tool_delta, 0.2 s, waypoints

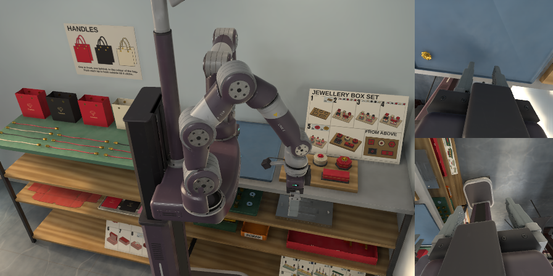R 219 871 893, 0 100 0, -15 0 -99, 94. L 38 1029 1403, 2 100 0, 95 -2 -30, 42. Base. Camera 1122, -3 57 82, 100 6 0

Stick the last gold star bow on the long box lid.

R500500500500500500500 L492453499502500500500 B500500500
